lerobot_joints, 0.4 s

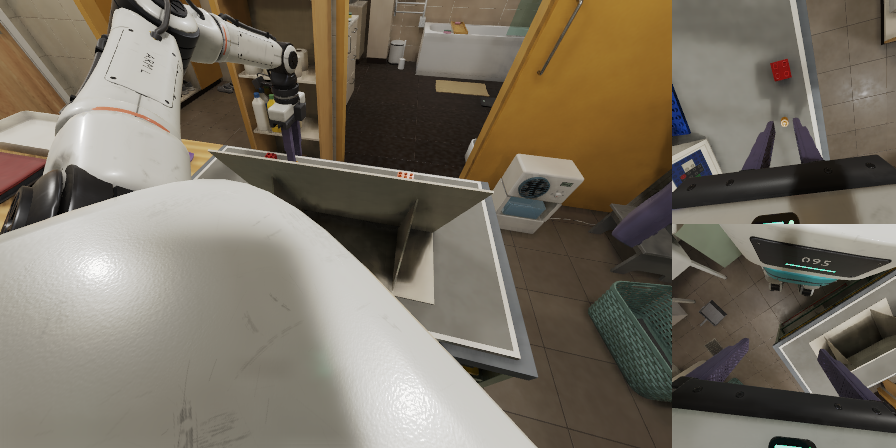R joints 121 14 -66 94 -54 115 -85, 304 -31 392, 0 0 -100, 1 100 0, 128. L joints -49 113 12 56 127 -69 -83, 396 676 58, 0 0 -100, 81 59 -1, 34. Torso joints 403. Base. Head 54 49. Camera 115 64 490, 38 54 -75, 81 -58 0
{"right_j1.pos": 120.8, "right_j2.pos": 14.1, "right_j3.pos": -66.0, "right_j4.pos": 93.7, "right_j5.pos": -54.5, "right_j6.pos": 115.2, "right_j7.pos": -85.2, "right_grip.pos": 100, "left_j1.pos": -48.6, "left_j2.pos": 112.8, "left_j3.pos": 11.6, "left_j4.pos": 56.1, "left_j5.pos": 126.5, "left_j6.pos": -68.9, "left_j7.pos": -82.8, "left_grip.pos": 27, "t1.pos": 403.4, "forward.pos": 0.0, "left.pos": 0.0, "turn_left.pos": 0.0, "pan.pos": 54.5, "tilt.pos": 48.7}

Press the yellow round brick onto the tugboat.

{"right_j1.pos": 120.8, "right_j2.pos": 14.1, "right_j3.pos": -66.0, "right_j4.pos": 93.6, "right_j5.pos": -54.5, "right_j6.pos": 115.2, "right_j7.pos": -85.2, "right_grip.pos": 100, "left_j1.pos": -49.9, "left_j2.pos": 112.8, "left_j3.pos": 12.1, "left_j4.pos": 56.1, "left_j5.pos": 126.9, "left_j6.pos": -68.0, "left_j7.pos": -82.9, "left_grip.pos": 27, "t1.pos": 403.4, "forward.pos": 0.0, "left.pos": 0.0, "turn_left.pos": 0.0, "pan.pos": 54.3, "tilt.pos": 48.7}
